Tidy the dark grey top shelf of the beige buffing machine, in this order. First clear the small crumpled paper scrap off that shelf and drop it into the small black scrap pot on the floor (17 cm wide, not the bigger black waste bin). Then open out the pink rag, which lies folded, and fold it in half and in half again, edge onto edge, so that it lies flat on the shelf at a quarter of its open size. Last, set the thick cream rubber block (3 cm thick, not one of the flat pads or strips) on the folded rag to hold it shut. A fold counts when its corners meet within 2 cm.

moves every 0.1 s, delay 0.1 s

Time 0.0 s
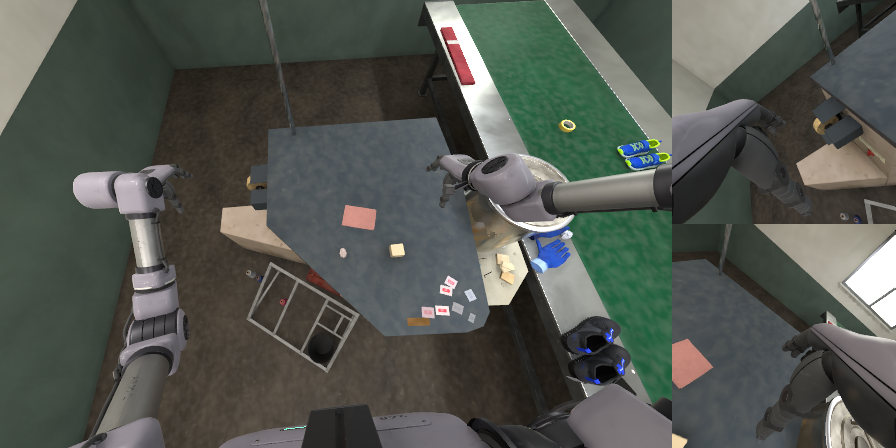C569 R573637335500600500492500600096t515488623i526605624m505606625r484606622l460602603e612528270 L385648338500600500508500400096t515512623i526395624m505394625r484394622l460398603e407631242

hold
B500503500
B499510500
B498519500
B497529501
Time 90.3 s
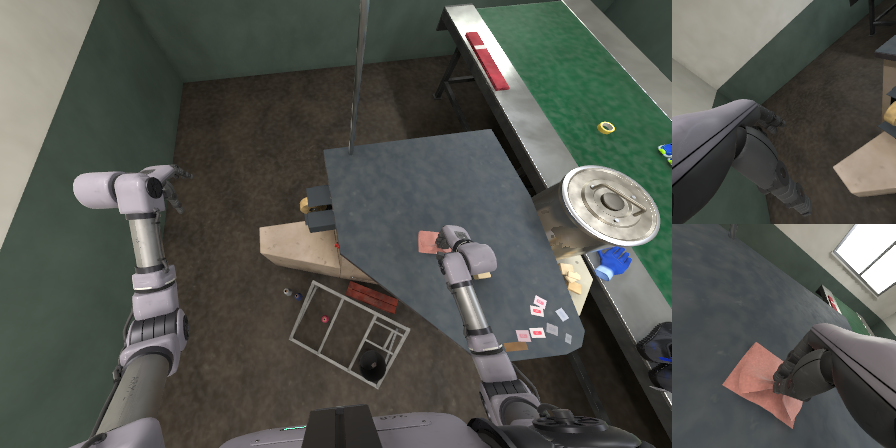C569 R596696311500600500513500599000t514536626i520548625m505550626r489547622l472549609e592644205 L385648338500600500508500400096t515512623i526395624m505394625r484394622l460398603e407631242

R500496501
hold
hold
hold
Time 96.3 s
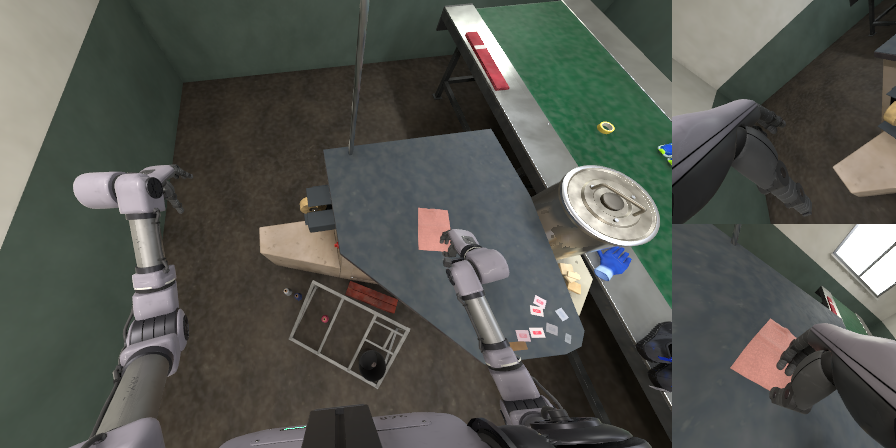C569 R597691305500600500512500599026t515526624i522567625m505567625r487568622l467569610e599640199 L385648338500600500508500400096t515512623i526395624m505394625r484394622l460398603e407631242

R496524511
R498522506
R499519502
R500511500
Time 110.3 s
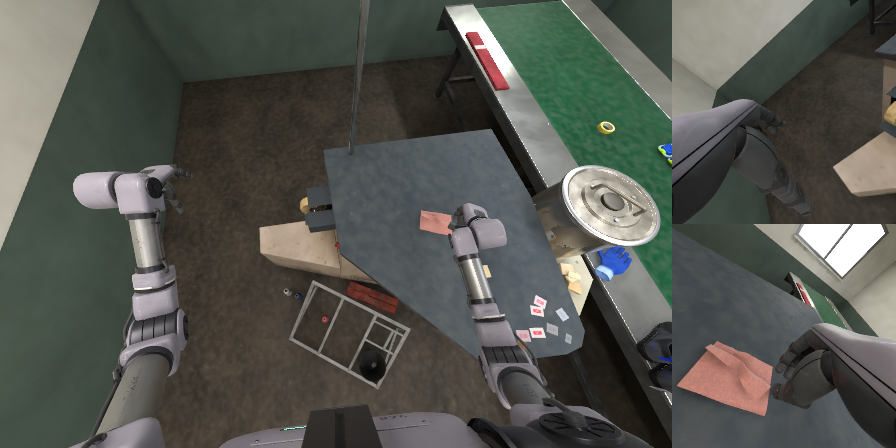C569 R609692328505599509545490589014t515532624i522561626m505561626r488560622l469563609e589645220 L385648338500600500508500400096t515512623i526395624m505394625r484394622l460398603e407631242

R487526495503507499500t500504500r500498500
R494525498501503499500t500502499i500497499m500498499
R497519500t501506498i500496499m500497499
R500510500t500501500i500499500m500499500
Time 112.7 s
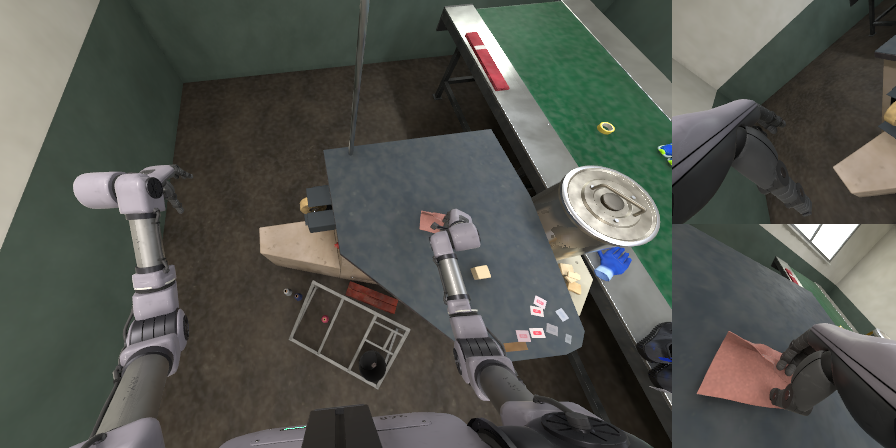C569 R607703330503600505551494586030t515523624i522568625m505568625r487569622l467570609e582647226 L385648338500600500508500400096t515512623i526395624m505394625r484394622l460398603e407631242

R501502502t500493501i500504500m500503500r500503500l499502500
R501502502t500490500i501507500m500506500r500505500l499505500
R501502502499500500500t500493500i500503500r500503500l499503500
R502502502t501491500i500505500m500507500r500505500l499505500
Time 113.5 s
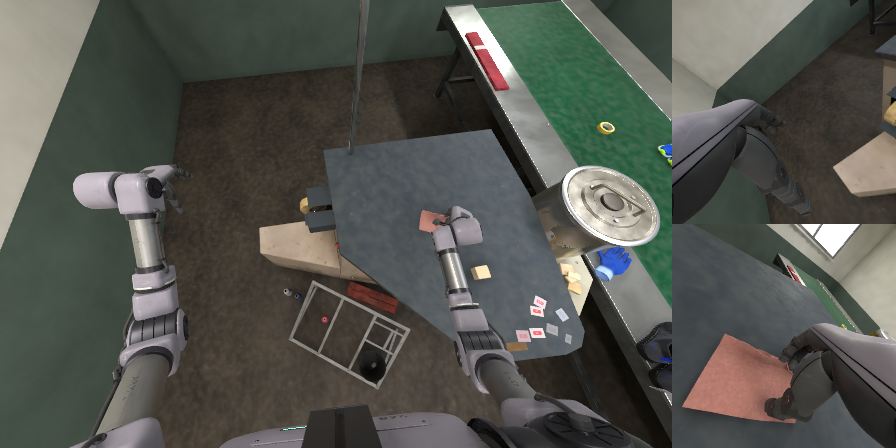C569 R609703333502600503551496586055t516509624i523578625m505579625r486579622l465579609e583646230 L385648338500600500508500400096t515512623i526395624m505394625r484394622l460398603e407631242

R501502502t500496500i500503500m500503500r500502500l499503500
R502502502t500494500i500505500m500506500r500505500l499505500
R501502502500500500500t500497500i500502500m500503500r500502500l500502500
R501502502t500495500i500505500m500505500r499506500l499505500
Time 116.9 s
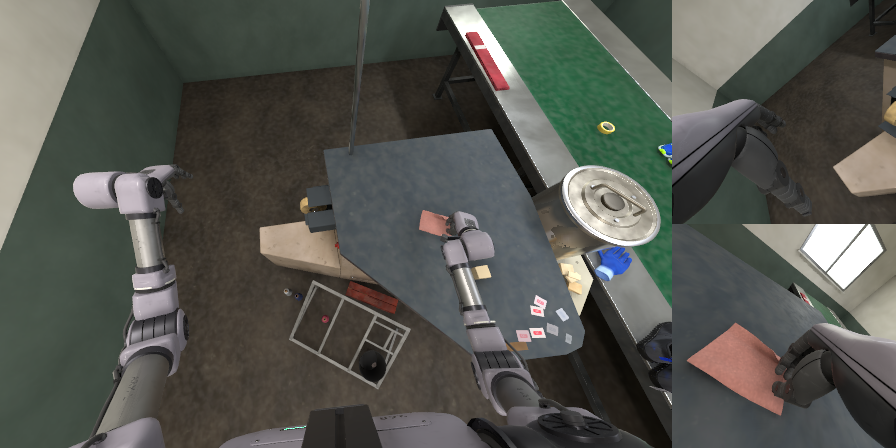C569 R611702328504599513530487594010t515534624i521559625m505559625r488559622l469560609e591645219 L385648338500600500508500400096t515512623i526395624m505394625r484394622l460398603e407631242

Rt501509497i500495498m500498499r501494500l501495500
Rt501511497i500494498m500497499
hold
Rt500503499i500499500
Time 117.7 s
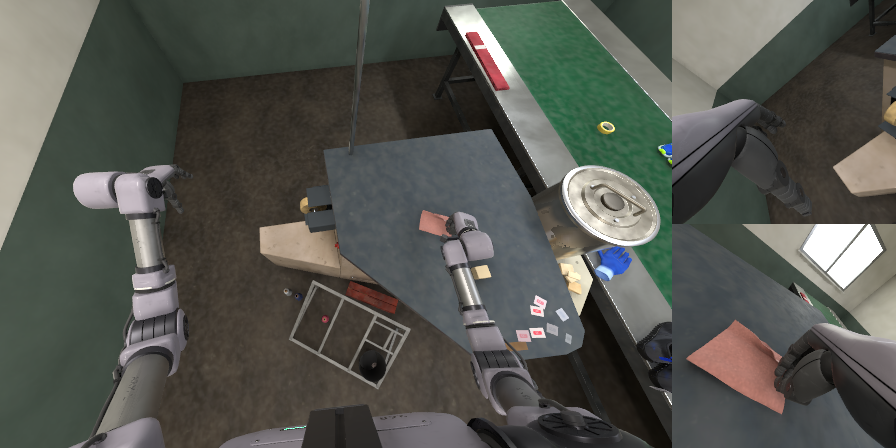C569 R611703328504599513530487594003t515540623i521556625m505558625r488557622l470558609e590645219 L385648338500600500508500400096t515512623i526395624m505394625r484394622l460398603e407631242

R500503502498500501500t500492501m500503500r500504500l499504500
R501503502498500501500t500492501i500503500m500502500
R501503501498500501500t500490501i500504500m500504500r500504500l499504500
R500502502498500501500i500502500m500503500r500502500l500502500
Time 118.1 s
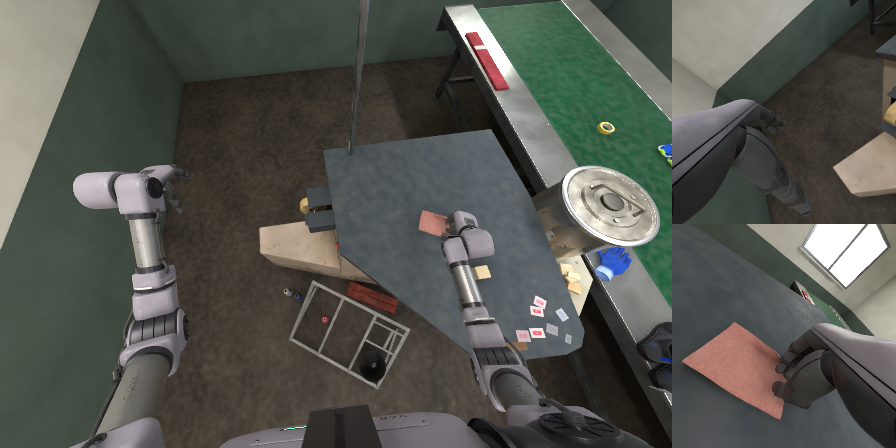C569 R611703329503599511530489595012t515534623i522562625m505561625r488562622l469563609e590645221 L385648338500600500508500400096t515512623i526395624m505394625r484394622l460398603e407631242

R501502502498500500500t500487502i500505500m500505500r500505500l499505500
R501502502498500500500i500502500m500503500r500503500l500502500
R501503502498500500500t500487501i501505500m500505500r500505500l499505500
R501503501t499491501i500502500m500502500r500502500l500502500
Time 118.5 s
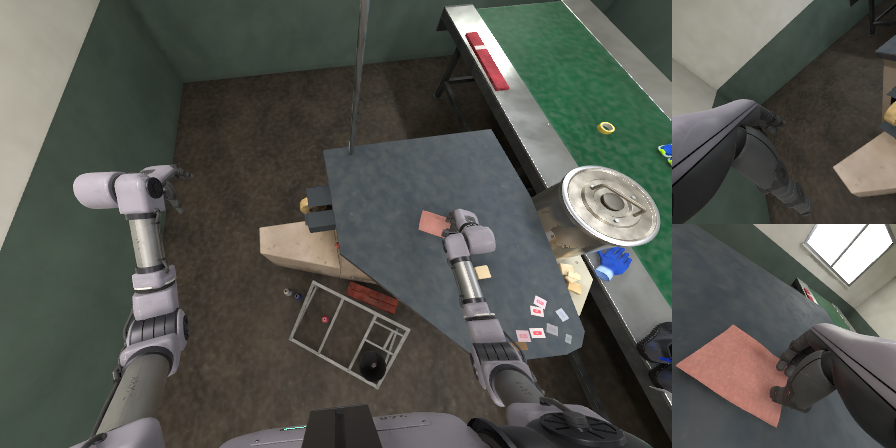C569 R612703331503600508530492595026t515525624i522566625m505567625r487567622l468568609e590644224 L385648338500600500508500400096t515512623i526395624m505394625r484394622l460398603e407631242

R500503501499500501500t499489500i500505500m500505500r500505500l499505500
R500503501t499492500i500503500m500502500r500502500l500502500
R501502502499500500500t500489500i501505500m500505500r500505500l499505500
R501502501499500500500t500493500i500503500m500502500r500502500l500502500
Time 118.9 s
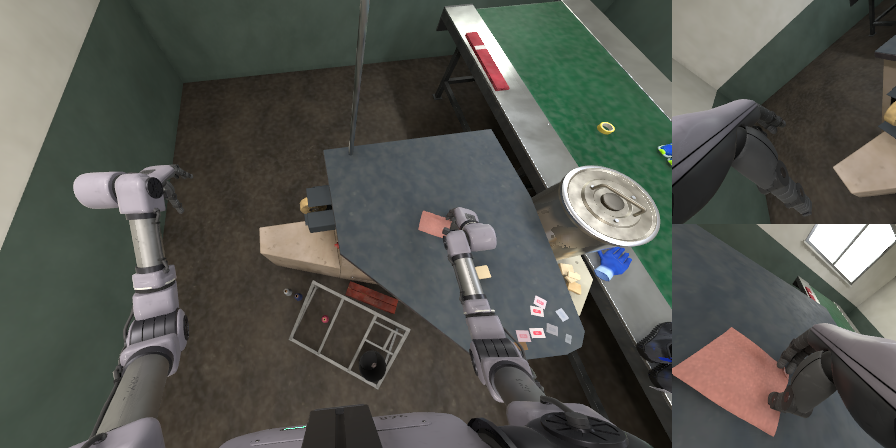C569 R612703331502600507530493595037t515519624i523570625m505570625r487571622l467571609e590644225 L385648338500600500508500400096t515512623i526395624m505394625r484394622l460398603e407631242

R501502502499500500500t500491500i500505500m500505500r500505500l499505500
R501502502499500500500t500495500
R501502502499500500500t500492500i501506500m500507500r499507500l499506500
R501502502499500500500t500496500i500503500m500504500r500504500
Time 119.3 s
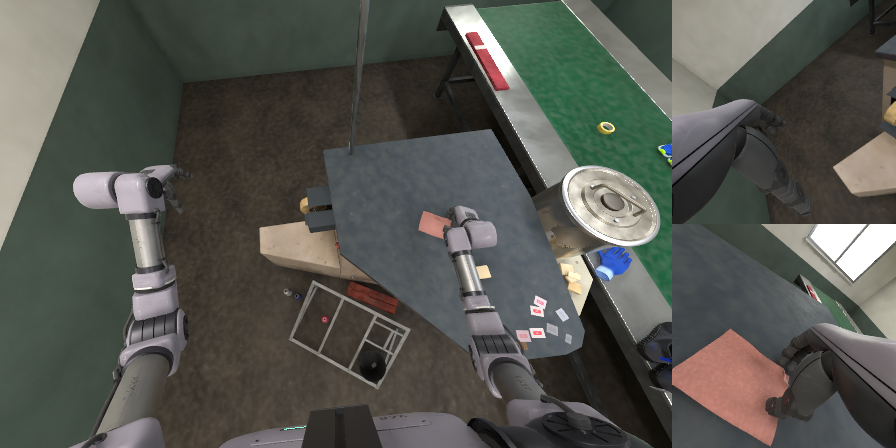C569 R612703333501600505530495595049t515512624i523576625m505575625r487576622l466576609e590644227 L385648338500600500508500400096t515512623i526395624m505394625r484394622l460398603e407631242

R501502502499500500500t500493500i501506500m500506500r499506500l499506500
R500502502t500497500i500503500m500503500r500503500l499503500
R501502502499500500500t500494500i501506500m500506500r499506500l499505500
R501502502
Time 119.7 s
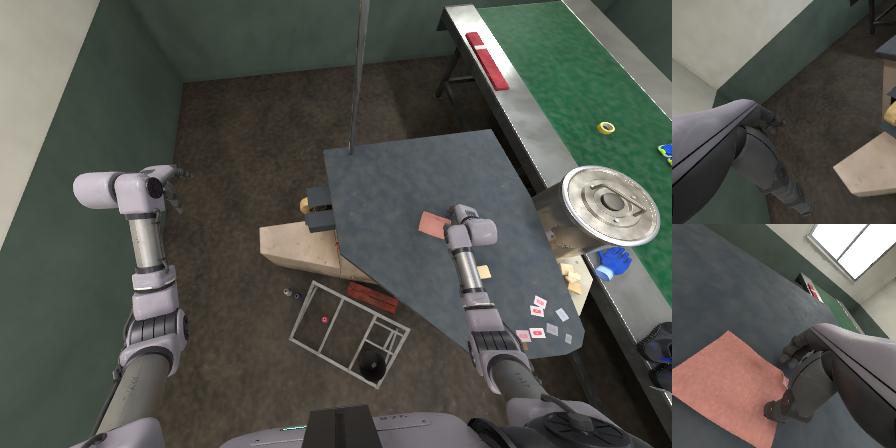C569 R613703334501600504530496595059t515507624i524581625m505581625r486582622l465582610e590644229 L385648338500600500508500400096t515512623i526395624m505394625r484394622l460398603e407631242

Rt501497500
Rl500501500
Rt501500500
Rt500501500
R500494500500496500500t500504500i500497500m500497500r500497500l501497500
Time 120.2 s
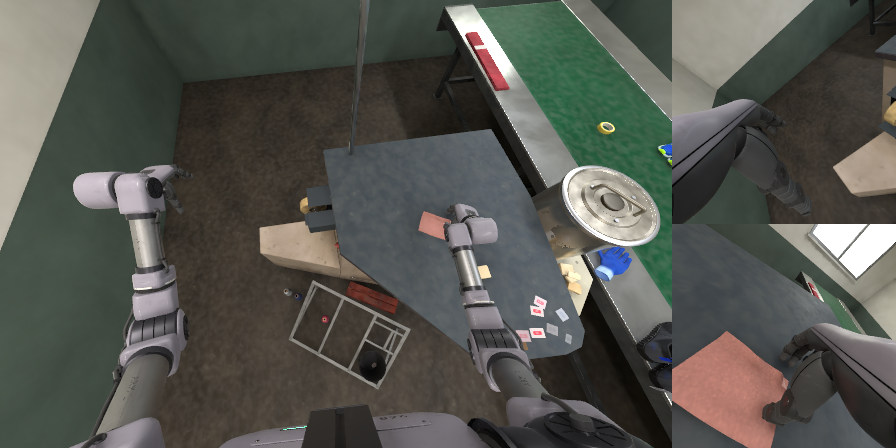C569 R613703334501600503530497595066t515504624i524585625m505585625r486585622l464586609e590643230 L385648338500600500508500400096t515512623i526395624m505394625r484394622l460398603e407631242

R499481500499488501500t500507500i500495500m500495500r500495500l501496500
R497473501498479501500t500509500i499492500m500492500r501492500l501493500
R494478501498472500500t500511500i499491500m500491500r501491500l502492500
R492486500499467500500t500511500i499490500m500489500r501490500l502490500
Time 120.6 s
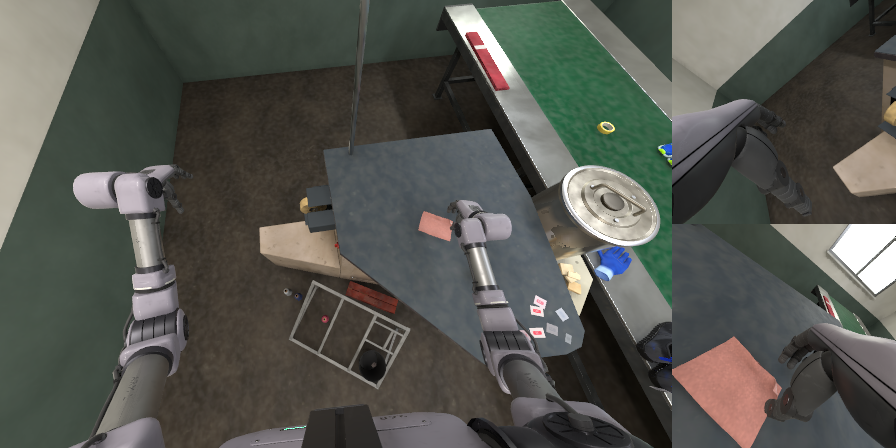C569 R611695334501600500503500600049t515513624i523577625m505578625r486578622l465578610e598640230 L385648338500600500508500400096t515512623i526395624m505394625r484394622l460398603e407631242

R492491500500465501500t500511500i500495500m500495500r500495500l501496500
R492493501500465501500t500503500i500495500m500495500r500495500l501496500
R490494501500465501500t500502500i500498500l501497500
R489495501500465501500t500499500i500499500m500499500
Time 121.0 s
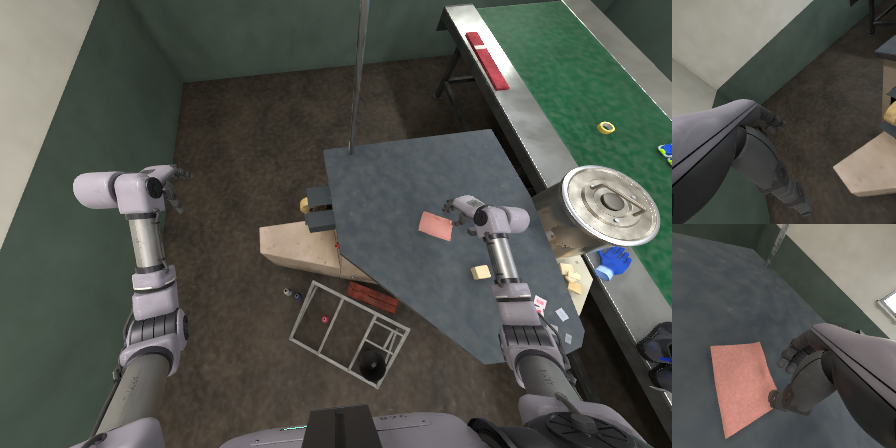C569 R608692334500600500459500591034t515522624i523571625m505571625r487571622l467573610e604636233 L385648338500600500508500400096t515512623i526395624m505394625r484394622l460398603e407631242

R490495500500465501500t500505499i500497499m500499499
R490496501500465501500t500501500i500499500m500499500
R489496501500465500500t500501500i500499500m500499500
R489496501499468500500t500504500i500498500m500498500
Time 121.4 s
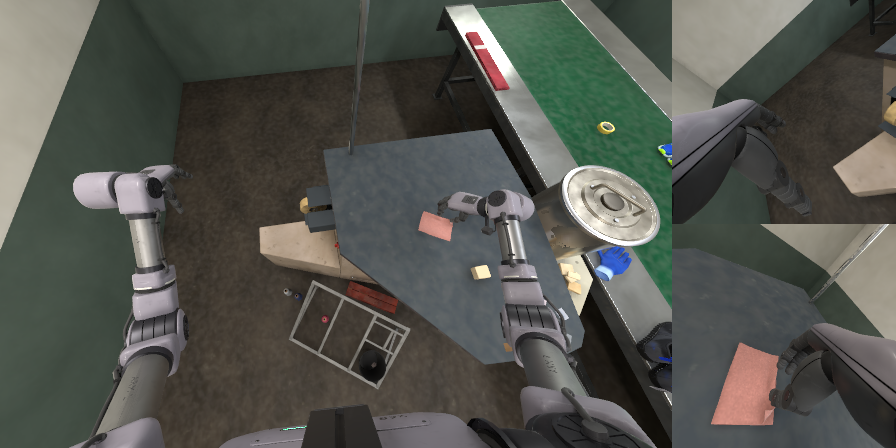C569 R604690334500600501419500559030t515524624i522568625m505569625r487570622l467570610e604631244 L385648338500600500508500400096t515512623i526395624m505394625r484394622l460398603e407631242

R491497500499474500500t500501500i500501500m500501500
R494497500500482501500m500501500
Rm500501500
R500500500499498500500
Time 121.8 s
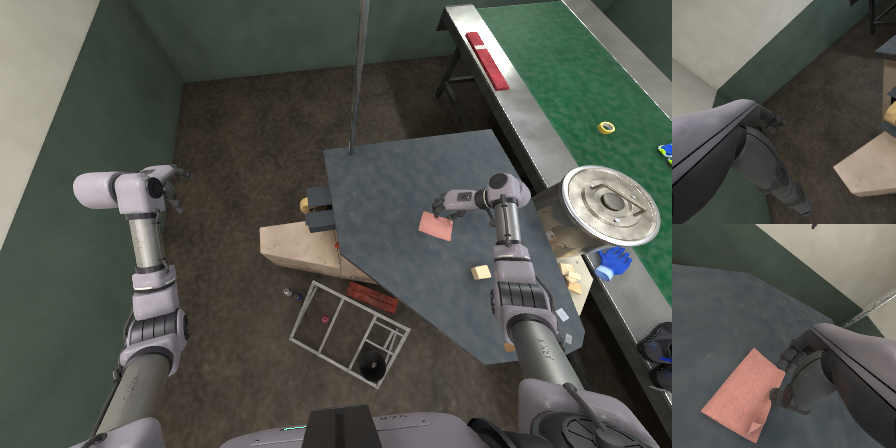C569 R601689335499600501404499529030t515525624i522569625m505570625r487570622l467570610e600628255 L385648338500600500508500400096t515512623i526395624m505394625r484394622l460398603e407631242

hold
hold
R501500499500513500500t500502500i500497500m500497500r500496500l501497500
R501501498501527500500t500504500i500495500m500495500r501494500l501495500
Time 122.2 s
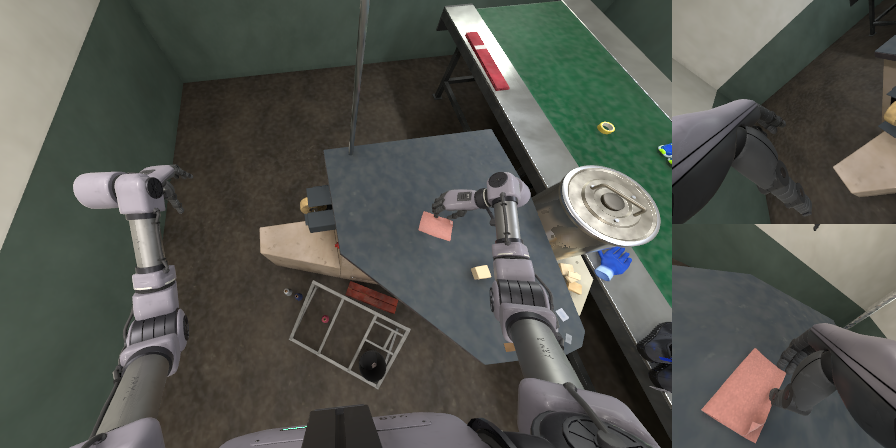C569 R601689335500600500407500536030t515525624i522569625m505569625r487569622l467570610e600629254 L385648338500600500508500400096t515512623i526395624m505394625r484394622l460398603e407631242

R502503496501534500500l501495500
R501503497501536500500t500503500i500496500m500496500
R501502498502536500500t500500501i500499500m500501500
R502502497502537500500t500503500i500498500m500499500
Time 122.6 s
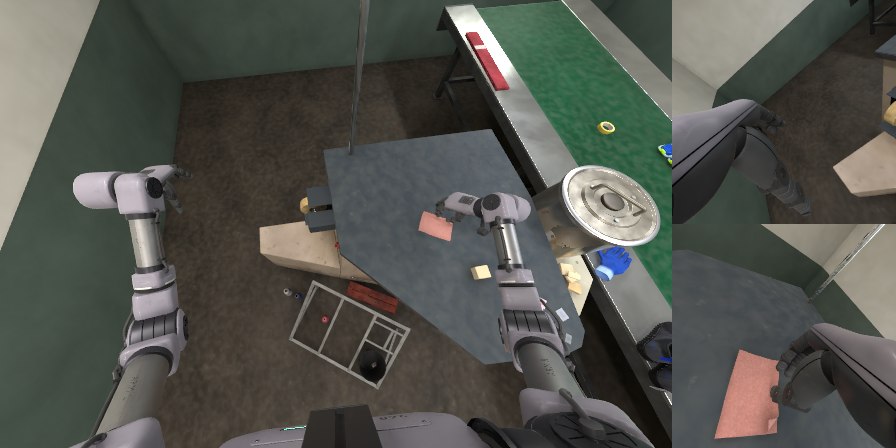C569 R602690334500600501431500573021t515528624i522564625m505564625r488564622l468565610e604633241 L385648338500600500508500400096t515512623i526395624m505394625r484394622l460398603e407631242

R501502497502537500500t500499500i500499500
R501502498502537500500t500501500m500499500
R501502497502536500500t500505499i500498499m500499499
R501502497502537500500t500501500i500501500m500499500
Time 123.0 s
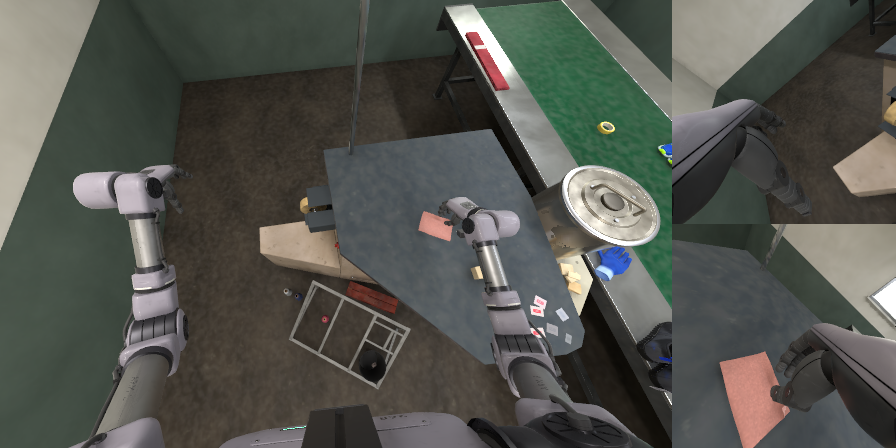C569 R602691332501600502479498598020t515529624i522563625m505564625r488564622l468565610e600639229 L385648338500600500508500400096t515512623i526395624m505394625r484394622l460398603e407631242

R501502497501537499500t500501500i500501500
R500503498501538499500m500500501
R501503499501537499500
R501503499501537499500
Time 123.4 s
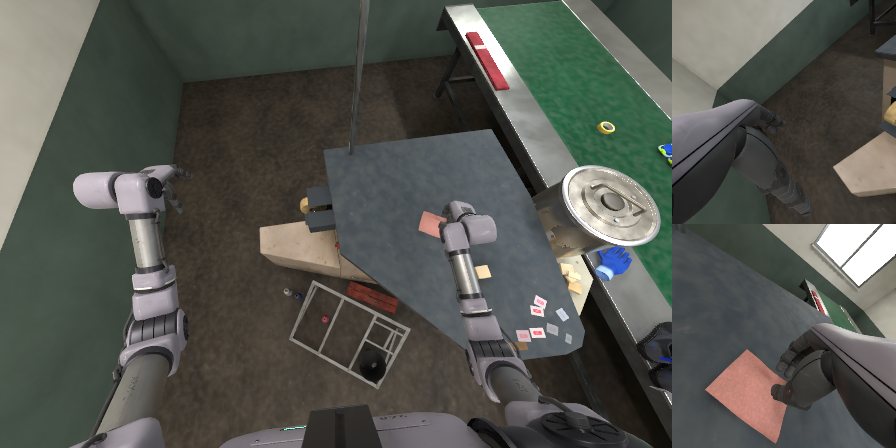C569 R603692331502600503533496594018t515531624i522563625m505563625r488564622l468565610e589645225 L385648338500600500508500400096t515512623i526395624m505394625r484394622l460398603e407631242

R501503499501537499500
R500505498501536499500
R501510498501530499500
R501517497501523499500
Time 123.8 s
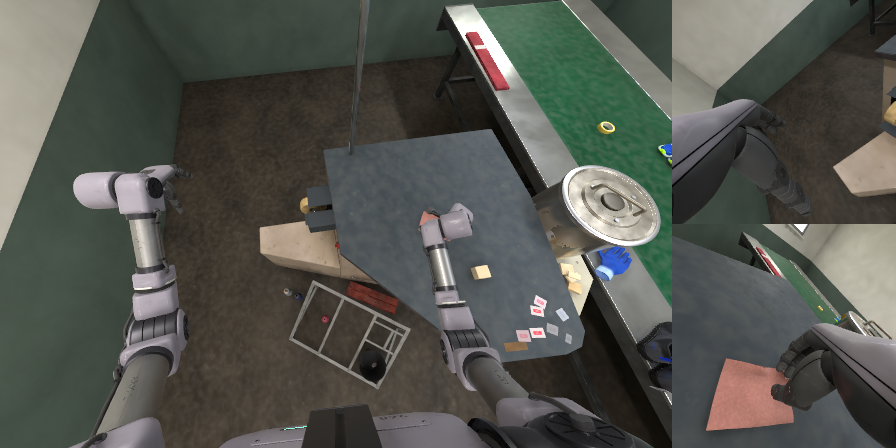C569 R603693331504600503576495565018t515531624i522564625m505563626r488564622l468565610e576648230 L385648338500600500508500400096t515512623i526395624m505394625r484394622l460398603e407631242

R501522498500513499500
R500522499
R501514500
hold
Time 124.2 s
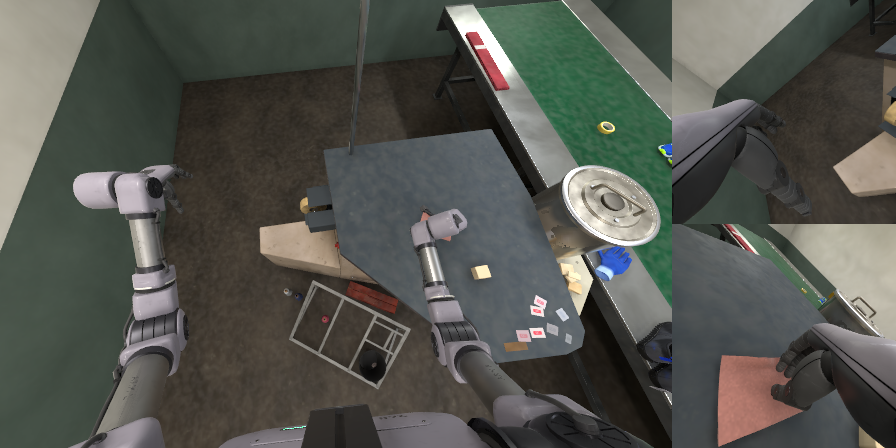C569 R604702330505600503585494552018t515531624i522564625m505563626r488564622l468565610e571648234 L385648338500600500508500400096t515512623i526395624m505394625r484394622l460398603e407631242

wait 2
Rt500498500i500501500m500502499r500501500l500501500
R500501500500500501500
R501503500m500501500
hold
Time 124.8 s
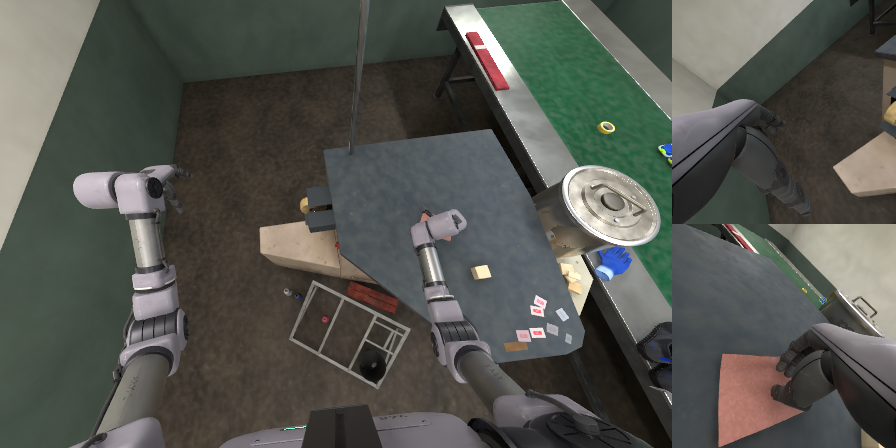C569 R604703330505600503585495553020t515529624i522564625m505565625r488564622l468565610e571648234 L385648338500600500508500400096t515512623i526395624m505394625r484394622l460398603e407631242

R501502500t500498500i500502500m500502500r500503500l499502500
Rt500498500m500502500
R502502500t500498500i500502500
R502502501500500501500t500495500i500504500m500503500r500503500l499503500
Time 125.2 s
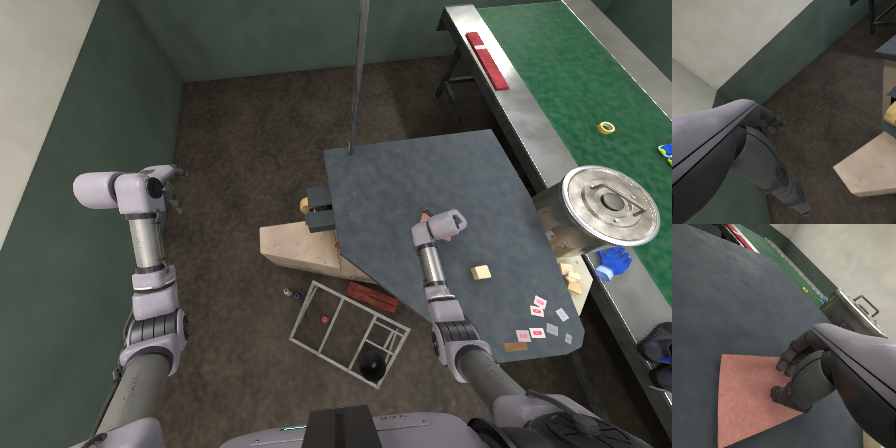C569 R604703330504600503585495553023t515528624i522566625m505566625r487567622l468567610e571648235 L385648338500600500508500400096t515512623i526395624m505394625r484394622l460398603e407631242

R503502501t500496501i500503500m500502500r500502500
R503502501t501493501i500505500m500505500r500504500l499505500
R503502501499500500500t501495501i500502500m500502500r500502500l500502500
R502502500t501493500i500505500m500505500r500505500l499505500
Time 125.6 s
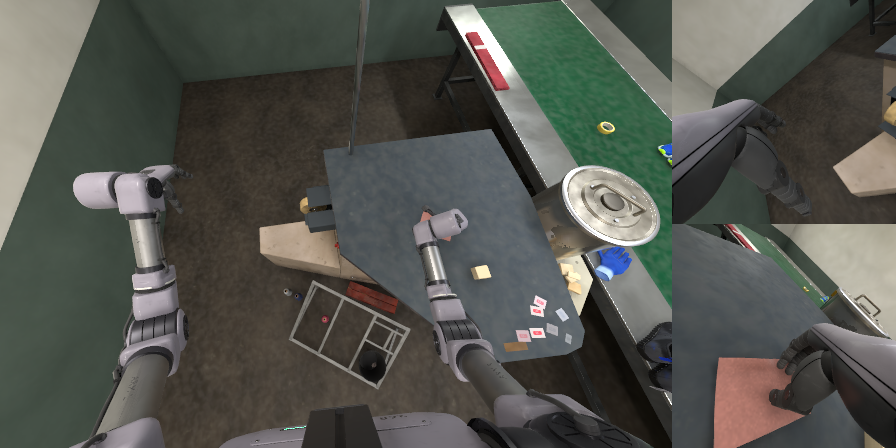C569 R605703331503600503585496553032t515523625i522569625m505569625r487570622l467570610e572647235 L385648338500600500508500400096t515512623i526395624m505394625r484394622l460398603e407631242

R502502500t501496500i500501500m500501500r500501500l500501500
R502502501t501494499i500504500m500504500r500504500l499504500
R502502501500500501500t500496500i500502500m500502500r500502500l500502500
R502503501t500493500i500505500m500505500r500505500l499505500
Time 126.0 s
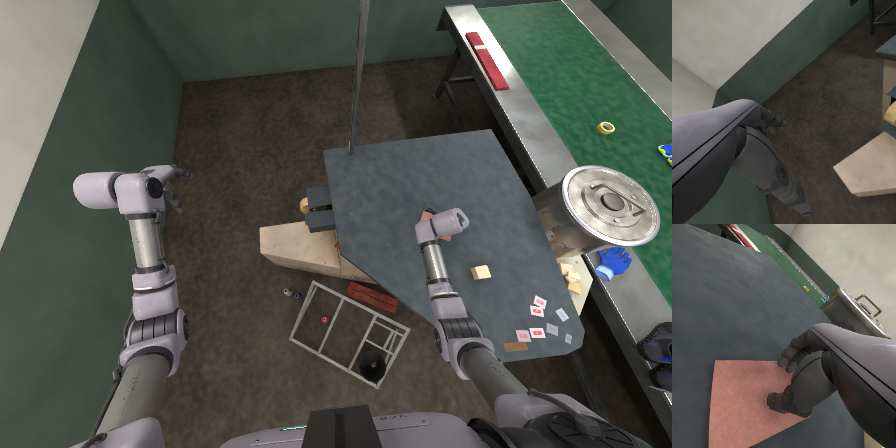C569 R607703332503600502585496553040t515518624i523573625m505573625r487573622l466574610e573647236 L385648338500600500508500400096t515512623i526395624m505394625r484394622l460398603e407631242

R503502501t500496500i500503500m500503500r500503500l499502500
R502502501499500500500t500493500i500505500m500506500r500505500l499505500
R502502501t500496500i500502500m500504500r500502500l500502500
R503502501t500493500i500505500m500508500r500505500l499505500
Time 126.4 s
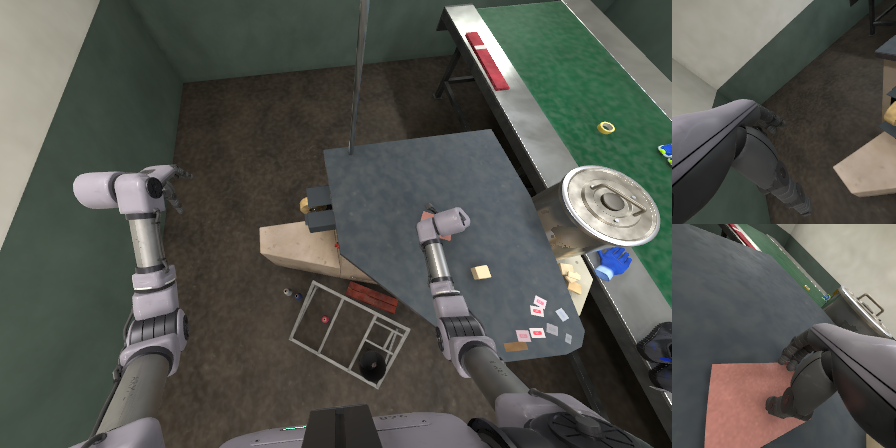C569 R608703332502600502585498553049t515513624i523577625m505577625r486578622l465578610e574646237 L385648338500600500508500400096t515512623i526395624m505394625r484394622l460398603e407631242

R503502501500500501500t501496500i500502500m500506500r500502500l500502500
R503502501t501494500i500505500m500509500r500505500l499505500
R502502501t500496500i500502500r500502500l500502500
R502502501499500500500t500494500i501505500m500509501r499505500l499505500
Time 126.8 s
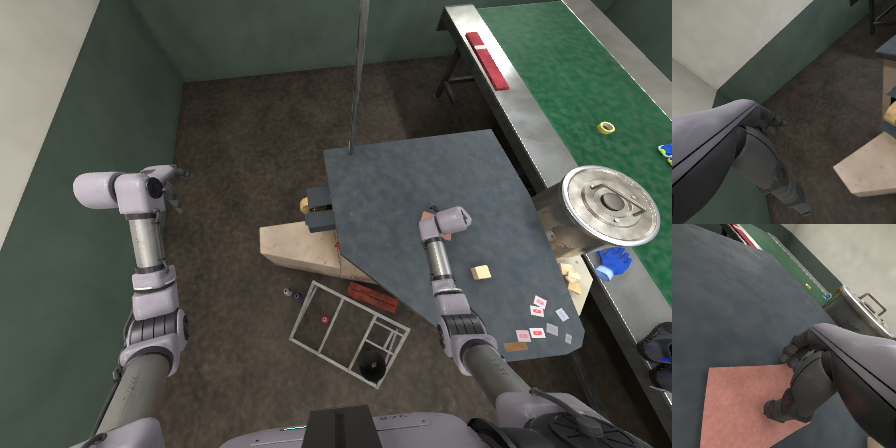C569 R609703333501600501585499553060t515508624i524581625m505583625r486582622l464583610e575646239 L385648338500600500508500400096t515512623i526395624m505394625r484394622l460398603e407631242

R502502501t500496500i500503500m500506501r500503500l500502500
R502502501t500493499i501506500m500508500r499506500
R502502501t500491499i501507500r499507500l499505498
Rm500504500
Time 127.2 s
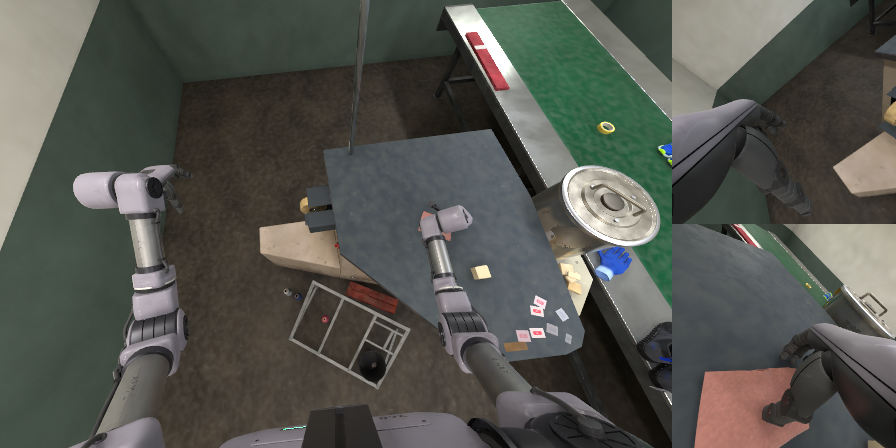C569 R610703334500600501585499553071t515503624i524586625m505591625r486587622l464585610e575645240 L385648338500600500508500400096t515512623i526395624m505394625r484394622l460398603e407631242

hold
R500501499t501498500
Rt501500501
R500498500500499500500t500504501i500498500m500499500r500499500l500499500
R499486500500495501500t500509501i499494500m500495500r500496500l501496500
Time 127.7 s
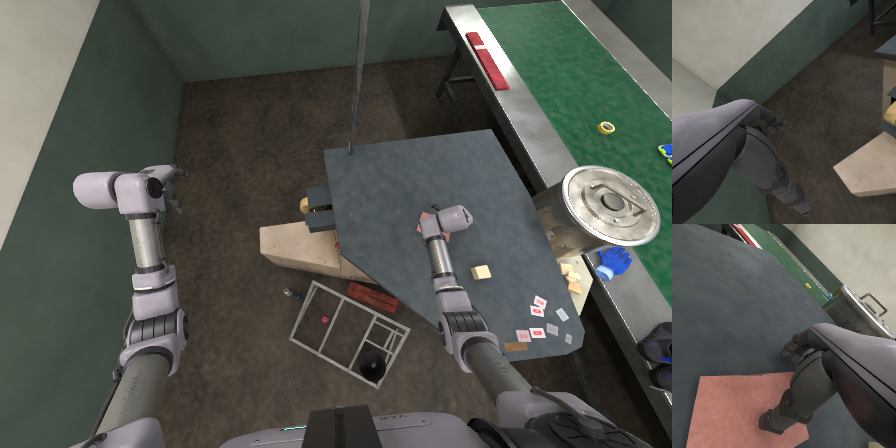C569 R610703334501600501585499553083t515495623i525592625m505594625r485592622l463589609e575645240 L385648338500600500508500400096t515512623i526395624m505394625r484394622l460398603e407631242

R499475499499489501500t499512500i499493500m500493500r500494500l501495500
R498476499499480500500t500513500i499491500m500491500r501492500l501495499
R495485499500474500500t500512500i499491500m500490500r501491500l501495498
R495491499500470501500t500512500i499489500m500489500r501490500l501496498
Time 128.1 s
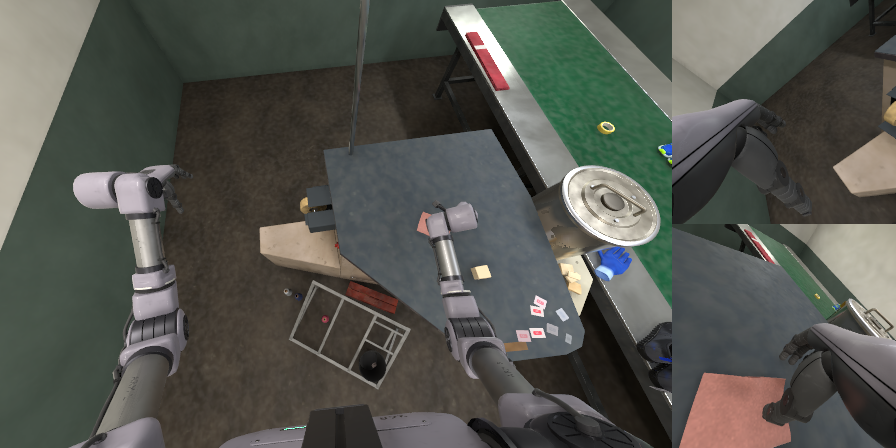C569 R609696334500600500575500566065t515507624i524585625m505588625r486587622l465581611e579646236 L385648338500600500508500400096t515512623i526395624m505394625r484394622l460398603e407631242

R496494499500467501500t500511500i499489500m500488500r501489500l501496499
R497496499500466500500t500510500i500495500m500488500r501489500l501496500
R496497499500467500500t500504500i500495500m500495500r500495499l501495500
R495496499500466501500t500502500i500497500m500496500r500496499l501495500
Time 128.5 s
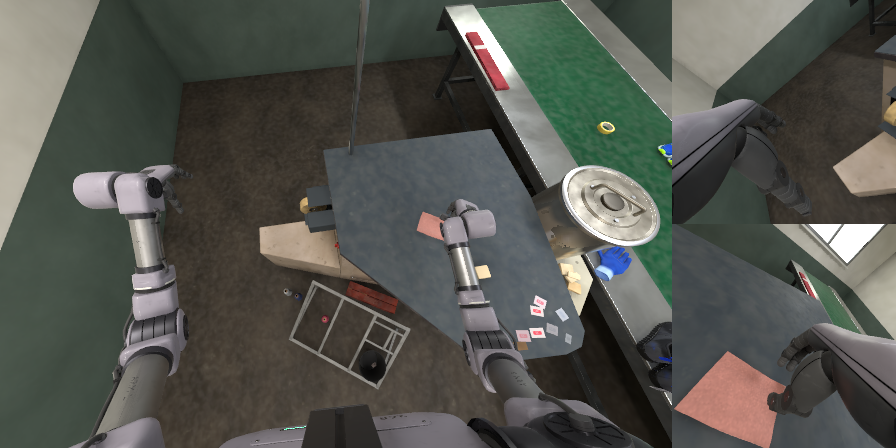C569 R607693333500600499536500593038t515520624i523573625m505574625r487574622l466575609e589644229 L385648338500600500508500400096t515512623i526395624m505394625r484394622l460398603e407631242

R495497499500466501500t500499500i500499500m500499500
R495497499500467501500t500503500i500499500m500498500r500498500
R495497500500467501500t499500500i500499500r500500501
R495497499500467501500t500501500i500499500r500500501
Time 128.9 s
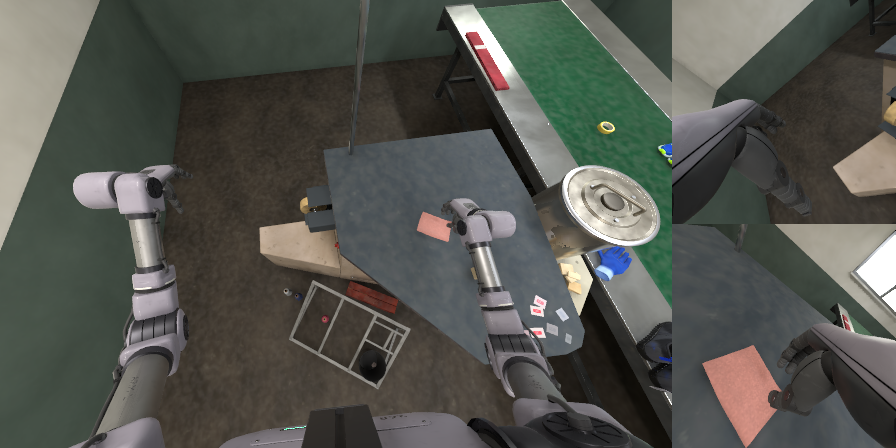C569 R605691333501600499486501599034t515522624i523571625m505570625r487570621l467570609e599640229 L385648338500600500508500400096t515512623i526395624m505394625r484394622l460398603e407631242

R495497499500467501500t500504500i500497500m500498500
R495497499500467501500t500501500i500499500m500499500r500499500
R495497499499466501500t500503500i500499500
R495497499499467501500t500499500i500501500m500501500
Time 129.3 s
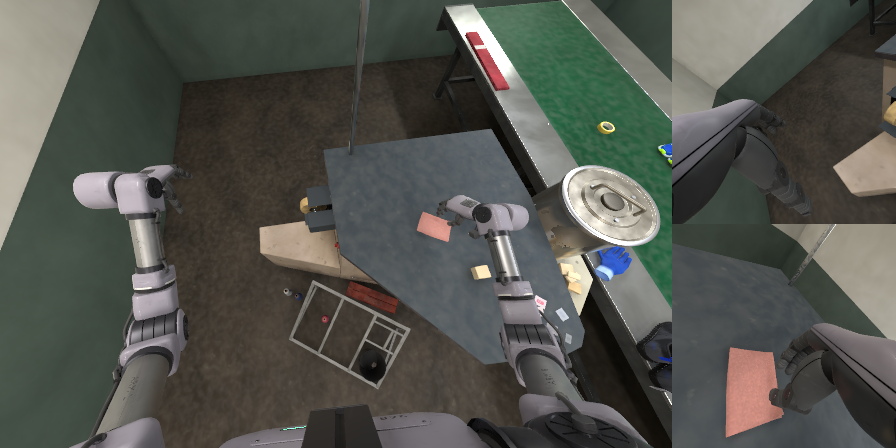C569 R602690332501600500436501576029t515525624i522568625m505568625r487570622l467570609e605634238 L385648338500600500508500400096t515512623i526395624m505394625r484394622l460398603e407631242

R495497500500468501500
R495498499500472500500t500499500
R496499499499479500500
R498499499499489500500
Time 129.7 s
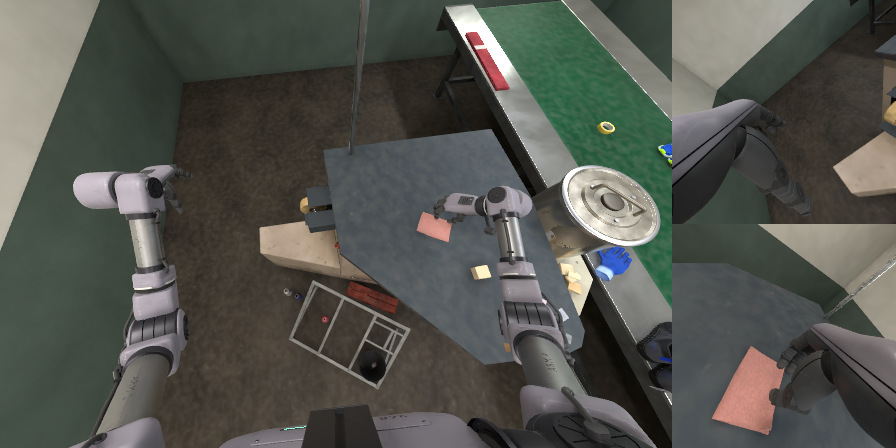C569 R600689332501600501411500545030t515524624i522569625m505569625r487570622l467570609e603631246 L385648338500600500508500400096t515512623i526395624m505394625r484394622l460398603e407631242

R500499500
R501500500499500500500
R500501500
hold
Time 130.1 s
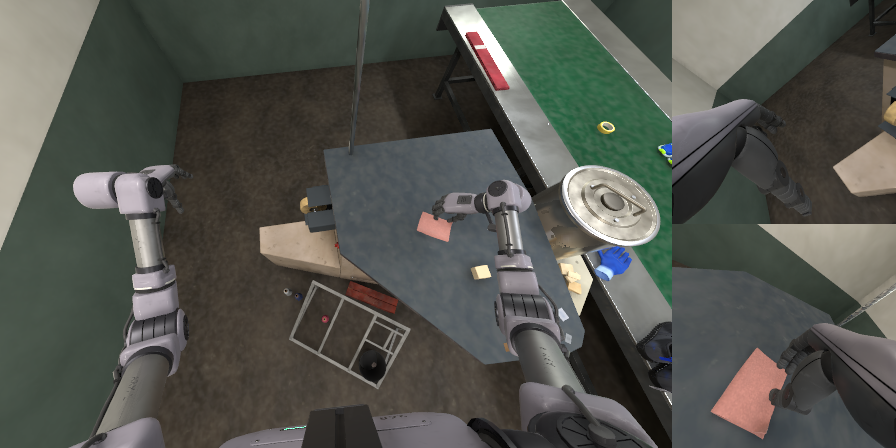C569 R600689332501600500407501536030t515524624i522569625m505569625r487570622l467570609e602630249 L385648338500600500508500400096t515512623i526395624m505394625r484394622l460398603e407631242

hold
hold
R498513496501500502500
R496526491502500504500
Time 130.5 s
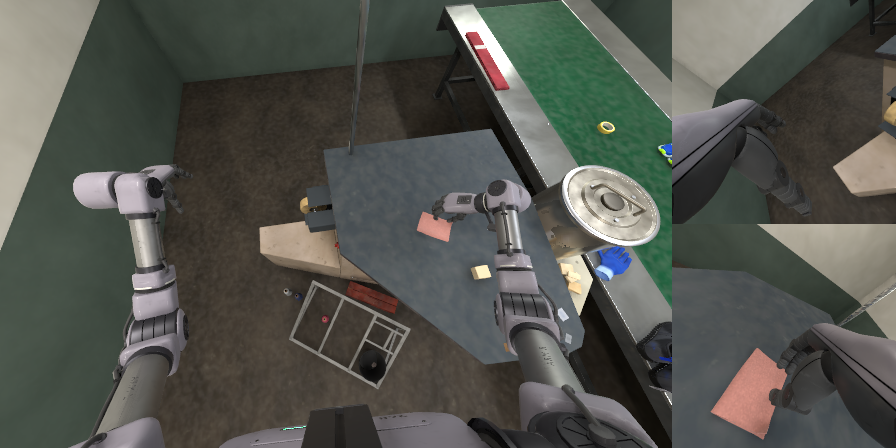C569 R600689332500600500407501536030t515524624i522569625m505569625r487570622l467570609e602630250 L385648338500600500508500400096t515512623i526395624m505394625r484394622l460398603e407631242

R496530491
R498525496
R499515500
R500506500
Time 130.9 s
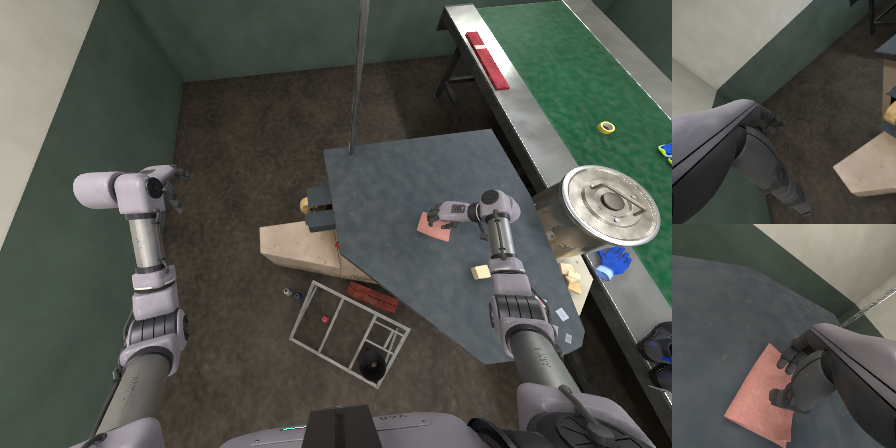C569 R599700329497600501407497536030t515524624i522569625m505569625r487570622l467570609e599632249 L385648338500600500508500400096t515512623i526395624m505394625r484394622l460398603e407631242

hold
hold
hold
R500501500
R500503500
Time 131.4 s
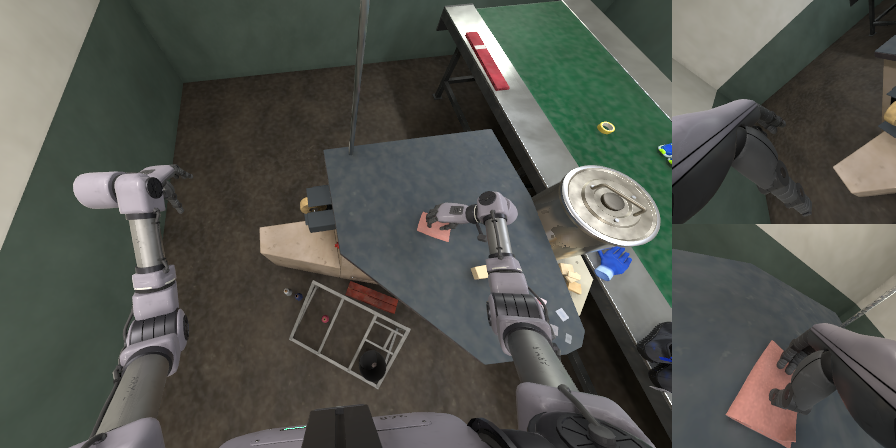C569 R599702329497600501407497536030t515524624i522569625m505569625r487570622l467570609e599632249 L385648338500600500508500400096t515512623i526395624m505394625r484394622l460398603e407631242

R499503500
R500503500
R500503500
R500503500t500501500i500498500m500498500r500497500l500498500
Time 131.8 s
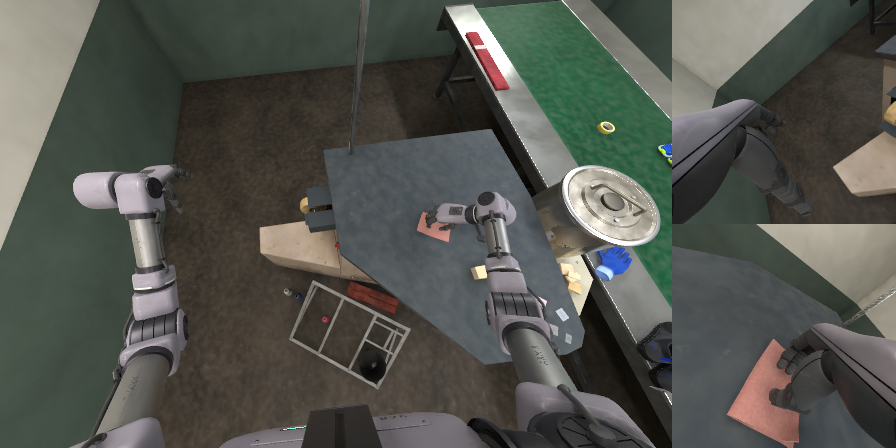C569 R599703329497600501407497536030t515524624i522569625m505569625r487570622l467570609e598632250 L385648338500600500508500400096t515512623i526395624m505394625r484394622l460398603e407631242

Rt500504500i500495500m500495500r501494500l501495500
hold
R499503499500500501500i500495500m500495500r501494499l501495500
Rt500504500i500495500m500495500r501494499l501495500
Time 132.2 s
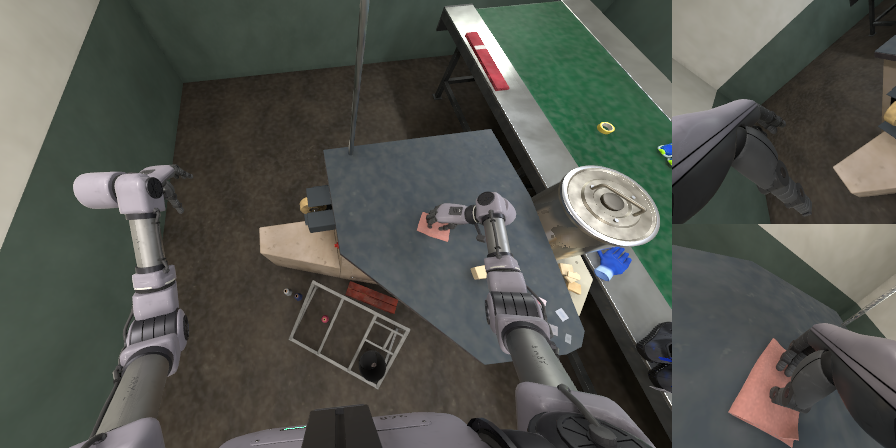C569 R599703329497600501407497536023t515527624i522565625m505565625r488564622l468566609e598632250 L385648338500600500508500400096t515512623i526395624m505394625r484394622l460398603e407631242

Ri500495500m500495500r501494500l501495500
Rt500504500i500495500m500495500l501495500
Rt500504500i499495500m500495500r500495500l501495500
Rt500504500i499495500m500495500r500494500l501495500
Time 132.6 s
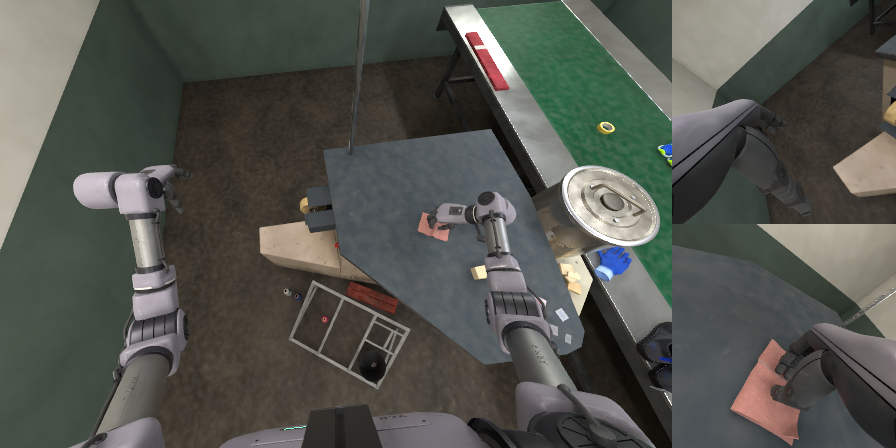C569 R599703329497600501407497536014t515530624i522559626m505559625r488558622l469560609e598632250 L385648338500600500508500400096t515512623i526395624m505394625r484394622l460398603e407631242

Rt500504500i499494500m500495500l501495500
Rt500504500i499494500m500495500r500495500l501495500
Rt500505500i499494499m500494499r501494500l501494500
Rt500506500i499493499m500494500l501494500
